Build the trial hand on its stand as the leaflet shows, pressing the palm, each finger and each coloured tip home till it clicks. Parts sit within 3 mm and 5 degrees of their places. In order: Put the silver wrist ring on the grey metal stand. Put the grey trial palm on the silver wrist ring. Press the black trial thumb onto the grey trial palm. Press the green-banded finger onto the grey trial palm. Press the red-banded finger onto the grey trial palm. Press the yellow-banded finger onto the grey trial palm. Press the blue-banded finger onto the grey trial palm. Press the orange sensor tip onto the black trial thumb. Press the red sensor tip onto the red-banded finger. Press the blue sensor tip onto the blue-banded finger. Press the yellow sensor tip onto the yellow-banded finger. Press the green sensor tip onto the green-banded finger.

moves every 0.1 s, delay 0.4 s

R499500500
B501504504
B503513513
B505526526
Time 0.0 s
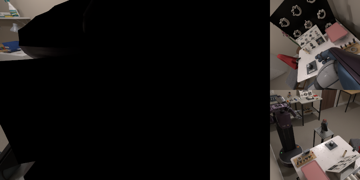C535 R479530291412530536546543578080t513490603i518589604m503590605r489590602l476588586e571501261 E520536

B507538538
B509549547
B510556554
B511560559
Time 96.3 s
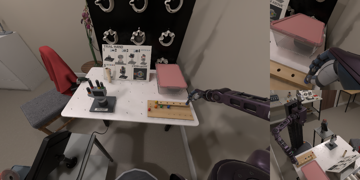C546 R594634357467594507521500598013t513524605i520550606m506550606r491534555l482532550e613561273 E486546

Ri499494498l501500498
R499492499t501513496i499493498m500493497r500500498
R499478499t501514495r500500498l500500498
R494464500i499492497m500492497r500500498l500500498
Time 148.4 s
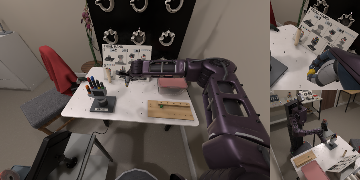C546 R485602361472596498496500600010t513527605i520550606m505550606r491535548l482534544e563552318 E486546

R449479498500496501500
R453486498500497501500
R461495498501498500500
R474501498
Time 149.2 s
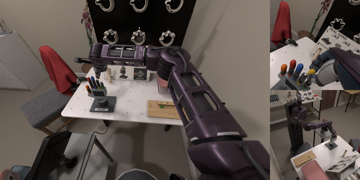C546 R449589360473596496487501599010t513527605i520550606m505550606r491535548l482534544e532545319 E486546

R500500499
hold
R500500499
hold
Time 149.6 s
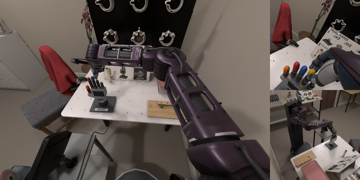C546 R448589360472596496487500599010t513527605i520550606m505550606r491535548l482534544e529546319 E486546

hold
R500501497
hold
R500501497
R500502498
hold
R499502499
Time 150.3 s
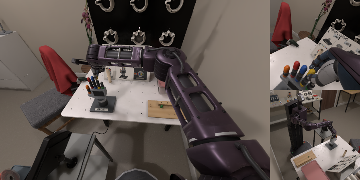C546 R448589359472596496487500599010t513527605i520550606m505550606r491535548l482534544e529546319 E486546

R499504499
R499505499
hold
hold
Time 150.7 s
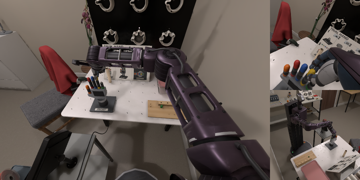C546 R448590359472596496487500599010t513527605i520550606m505550606r491535548l482534544e530547319 E486546

hold
R499503498t501514495i499493497m499493496r500501500
R499504498t502522491i498489495m499489494
R500505498t502525490i498487495m499488494
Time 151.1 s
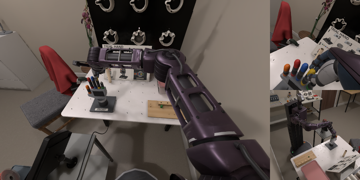C546 R448591359472596496487500599010t513527605i520550606m505550606r491535548l482534544e529547319 E486546

R500507499r500501499l500501499
R499509499
R499511499
R499512499
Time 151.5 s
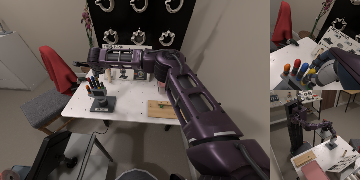C546 R448592359472596497487500599008t513528604i520550605m505550605r491536548l482534544e529548320 E486546

R499512499
R500510499
hold
R499506499e501498499
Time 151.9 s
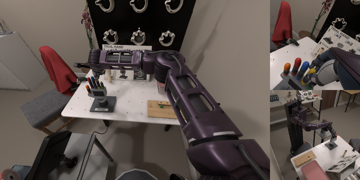C546 R448593360472596497487499599008t514529604i520549605m504550605r491536547l482535543e529549320 E486546

R499503499
R499502499
hold
hold
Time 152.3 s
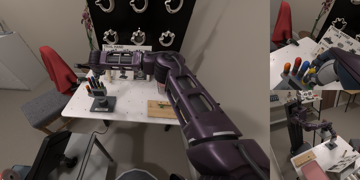C546 R448594360472596497487499599008t514529604i520550605m504550605r491536547l482535543e529549320 E486546

R500502499t500512496i499493498m500494498
Rt501500500i500499500m500499500
R500501499t500498500i500502500m500502500
R499499499t500496500i500504500m500504500
R499489499t499490500i500511500m500511500r500500501l500500501
R497479499500498500500t499489499i499511499r500500503l501498504
R486479499500493500500t499493500i499507499m501507500r500499504l500499503
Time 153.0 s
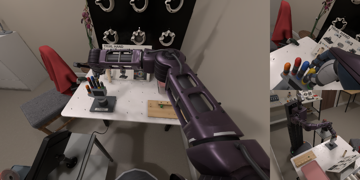C546 R448593359472596497487500599011t514527605i521551606m504550605r491536547l482535543e529547320 E486546

R475487499500488500500t499498500m501502500r500498506l501498504
R472495500500487499500i500499500l500500503
R477499500500490500500
R488501500501494500500r500500502l500500501
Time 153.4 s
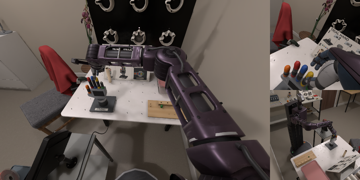C546 R446587359472596495483500598031t513517604i520561605m504561605r491536550l482534546e528545319 E486546

R496500499l500499502
hold
hold
hold
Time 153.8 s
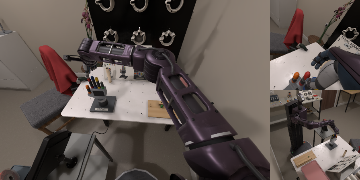C546 R438586359474596491469501595031t513517605i520561605m505561605r492534554l482534548e521546317 E486546

R499507499500501500500
R499515500
R498517500
R499514499e501505500
R500508498e502501500
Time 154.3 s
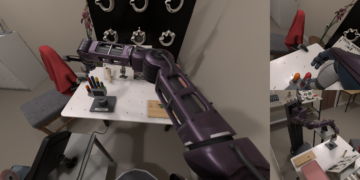C546 R437586359474596491468500595030t513517605i520561605m505561605r492534555l482533550e520547317 E486546

R500503499500500501500
R500500499
hold
hold
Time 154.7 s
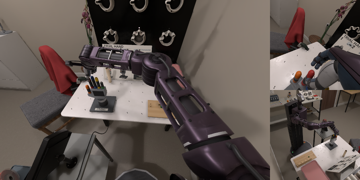C546 R437593359474596491469500595030t513518605i520561605m505561605r492534555l482533550e520550317 E486546

hold
hold
R499499499
hold
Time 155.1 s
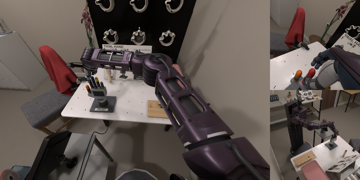C546 R437593360473596491469500595030t513518605i520561605m505561605r492534555l482533550e520550317 E486546

R499499498
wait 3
Rt500505500i500496500m500495500
hold
Rt500505500i500496500m500495500
Rt500505500i500496500m500495500
Rt500504500i500496500m500495500
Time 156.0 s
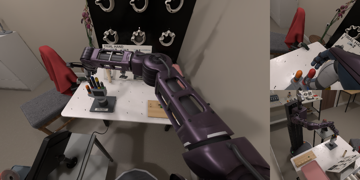C546 R437593359473596491469500595030t513518605i520560605m505561605r492534555l482533550e520550317 E486546

Rt500504500i500496500m500495500
Rt500504500i500496500m500495500
Rt500505500i500496500m500499500
Rt500500499i500496500
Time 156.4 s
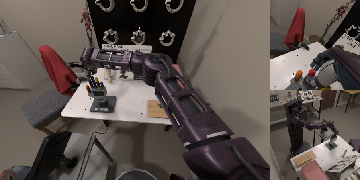C546 R437593359473596491469500595018t513524605i520555605m505554605r492534555l482533550e520550317 E486546

Rt500500499i500495500m500501499
Rt500506498i499499499m500496498
Rt501511498i499497499m500494498r500500498l501501498
hold
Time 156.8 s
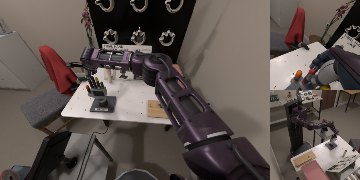C546 R437593359473596491469500595012t513527605i520551605m505552606r492534555l482533550e520550317 E486546

Ri499497499r500500497
Ri499496498l501500498
Rm499494498r500500498
Rr500500498l500500498
hold
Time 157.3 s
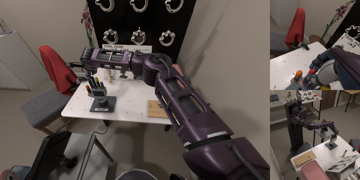C546 R437593359473596491469500595010t513528605i520551606m506551605r492534553l482533548e520550317 E486546

Rm500495498r500500498l500500498
hold
Rt500509497r500500498l500500498
Rt500511497i499495499m500494498r500501498
R500498499t501516494i499493498m500491497l500501499
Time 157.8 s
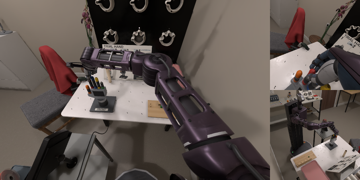C546 R437593359473596491469500595010t513528605i520550605m505551605r492534550l482533545e520550317 E486546

R501498499t501518493i499492497m500491496l500501499
R501500499i499491497m500490496r500501499
R500503499l500501499
R500505499m499489495
R500507498t501519493
R500509499t502521491i498490496m499488494
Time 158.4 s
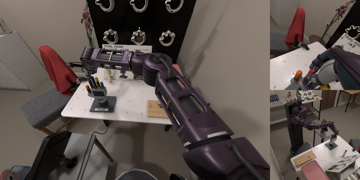C546 R437593359473596491469500595009t513529604i520550605m505551606r492535548l482534544e520550317 E486546

R500510499t502523490i497489496m500487494
R499510499t502524489i497488495m500486493
R499509499t502524490
R499506499
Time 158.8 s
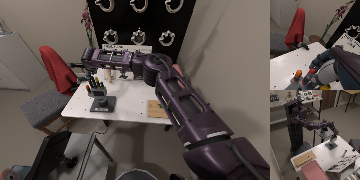C546 R437594360473596492469499595008t513529604i521550605m505551606r492536547l482535543e520551318 E486546

R499502499
R499502499
hold
hold
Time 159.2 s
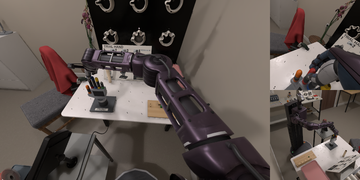C546 R437594360472596492469499595008t514529604i520550605m507551605r492536547l482535543e520551318 E486546

R499502498t500513496i499494498m498493497
R499501498t500499500i500499500m500499500
R499500498t500498500i500502500m500502500
R500498499t500496500i500504500m501504500
R500486498t500490500i500511500m501510500r500500501l500500501
R504475498500499499500t499488499i499514500m500513499r500499504l500500503
R521475499500495499500t499492500i499509500m499508500r500499503l500499503
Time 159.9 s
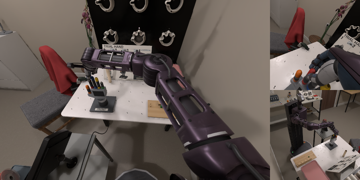C546 R437594360473596491469500595010t513528605i521549605m506551605r492536547l482535543e520551318 E486546

R539485500500490499500i499503500m498503500r500497504l501498505e544492507
R550497501500486500500r500498503e554498507
R554506501500484499500m499499500l500500502
R553513500500483499500t500501500r500500502l500500501
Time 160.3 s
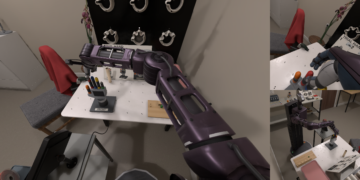C546 R439587359474596491468500595032t513517604i520562605m507562605r492535550l481535545e524547318 E486546

R551515499500483499500l500500501
R550517499500483499500r500501502l500499502
R550518499501483499500l500500501
R549520499501483499500l500500501
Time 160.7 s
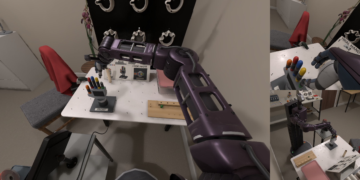C546 R459587360477596487450500587034t513516605i520562605m505563605r492533553l482534548e546548320 E486546

R549521498500483499500e534514489
R548521498500483499500
R548523499501483499500
R547523498501484499500
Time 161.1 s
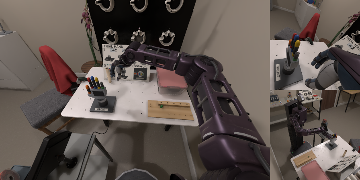C546 R478593360481597483433499574033t513516605i520562605m505563605r492533555l482533550e561554318 E486546

R547524498501484499500
R547525497501483499500
R546526497501483499500
R544527497501483499500
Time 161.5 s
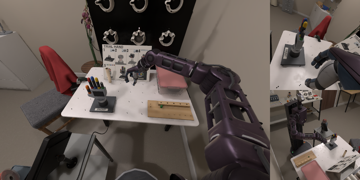C546 R501603360487597480415499553033t513516605i520562605m505563605r492534555l482533550e576563312 E486546

R544529496501483499500
R543530495501483499500e503509496
R541531494501483499500
R539535493502484499500
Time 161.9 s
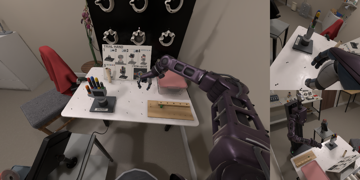C546 R518613360492597479406499535033t513516605i520562605m505563605r492534555l482533550e581567309 E486546

R534537492501486500500e494511501
R525535491501490500500
R515528491501494499500
R506517493
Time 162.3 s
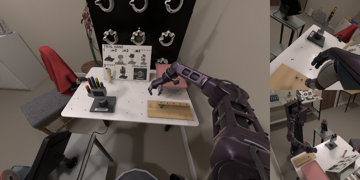C546 R537626359497598479401500511033t513516605i520562605m505563605r492534555l482533550e583572307 E486546

R502506497
hold
R499499499
hold
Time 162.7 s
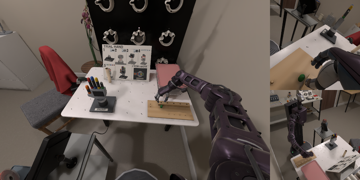C546 R548641355500598480400499496033t513516605i520562605m505563605r492534555l482533550e581578306 E486546

R499504498500499500500t500505500i500496500m500495500
R499513496
R499517495t500505500i500496500m500495500
R499514495t500505500i500496500m500495500
R500508496t500505500i500496500m500495500
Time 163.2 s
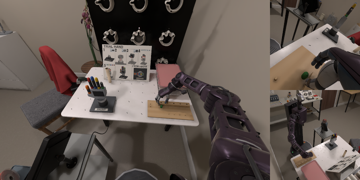C546 R549642355501598480400500496033t513516605i520562605m505563605r492534555l482533550e581578306 E486546

R500503497i500496500m500495500
Rt500505500i500496500m500495500
Rt500505500i500496500m500495500
Rt500505500i500496500m500495500
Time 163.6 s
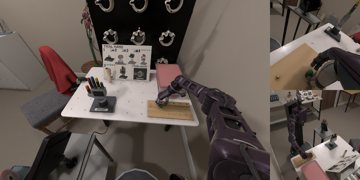C546 R549647354501598480400500495023t513522605i520558605m505557605r492534555l482533550e580581306 E486546

Rt500500499i500495500m500499499
Ri500495500m500500499
Rt500506499i500499500m500497499
Rt501511498i500499499m500495499r500500498l500500498
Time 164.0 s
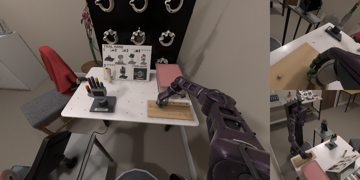C546 R549648353501598480400500495012t513527605i520553605m505551606r492534555l482533550e580581305 E486546

Rt501509498i500501499m500496499
Ri499499499r500500497
R499497499i499497499m500495498l501500498
R496486499t499506499r500500498
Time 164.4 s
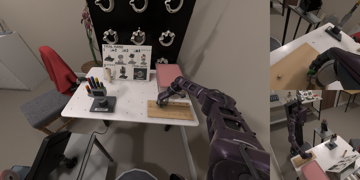C546 R549648353501598480400500495011t513527605i520550606m505550606r492534555l482533550e580581305 E486546

R492473500501503500500l501500498
R482466501501509500500r500501498e517480496
R473465500500514500500t500508498
R467467500500517500500l500501499
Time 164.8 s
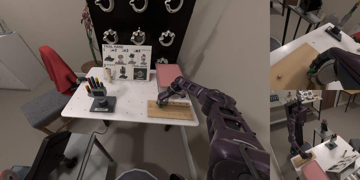C546 R549648353501598480400500495010t514529604i520551605m505550606r492534552l482533548e581580305 E486546

R465470501500518500500t500509497r499501499
R464473502500519500500m499494497r499501499l500501499
R463474502500519501500i499497499r499501498l500501499
R463475501500519501500
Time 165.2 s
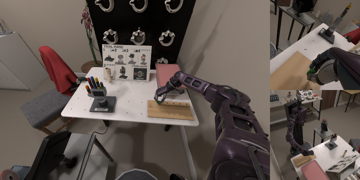C546 R542636354499598481400500506010t513528605i520551605m506550606r492534551l483533546e586574304 E486546

R462476501500519501500m500495498l500500499
R462477501500519500500
R462477501500519500500e488483511
R461478501500519501500
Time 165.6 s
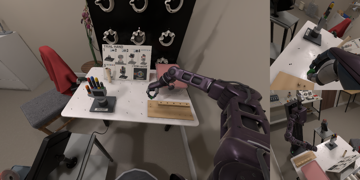C546 R525623355494598482406500535009t513528605i520551605m505550605r491535549l482535545e588568304 E486546

R460478501500519501500
R461480501500519500500
R460479502500519500500
R460480502500519500500
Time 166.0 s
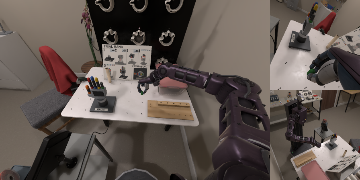C546 R509614355489598485419500559009t513528605i519551605m505550606r491535548l482535544e583562308 E486546

R460480501500520500500e467487514
R459481501500520500500e463487514
R459482501501519500500e461487512
R459482501501519500500
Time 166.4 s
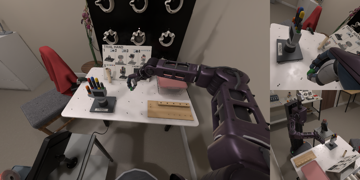C546 R493606356485598488438500578009t513528605i519551605m505550606r491535548l482535544e573557314 E486546

R458483501501519500500
R457485501500519500500
R457488501500518500500e448486501
R462495501501515500500e454485497
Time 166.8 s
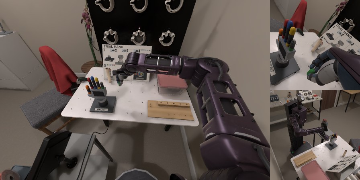C546 R479599357483598492458500591009t513528605i519551605m505550606r491535548l482535544e561553318 E486546

R470501500501511500500e462492496
R483503499
hold
hold
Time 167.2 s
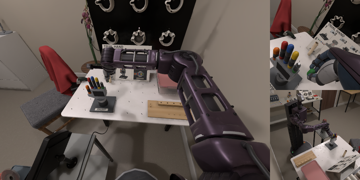C546 R459592358481598497487501599009t513528605i519551605m505550606r491535548l482535544e535546320 E486546

R500499499
hold
R499500499501500500500
R500501500502500500500m500494497
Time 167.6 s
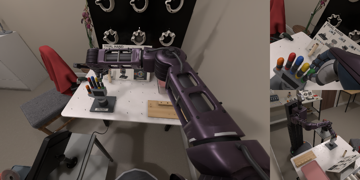C546 R453593358481598499494500600009t513528605i519551605m505550606r491535548l482535544e530546319 E486546

R501501500502500500500
R500501499
R500502499501500500500
R499502499
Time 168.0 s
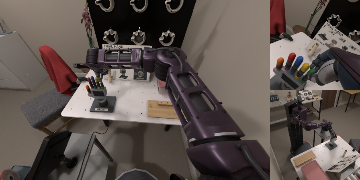C546 R453593358481598499494500600009t513528605i519551605m505550606r491535548l482535544e529546319 E486546

R499503499
R499504499
R500504499
hold
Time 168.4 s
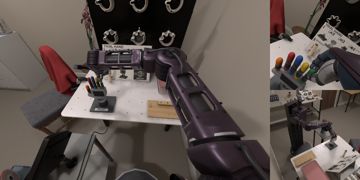C546 R453594359481598501494498600009t513528605i519551605m505549605r491535548l482535544e530546319 E486546

hold
hold
R499502499t499514495i499494498m500492496
R499503499t501523491i499490496m499488494
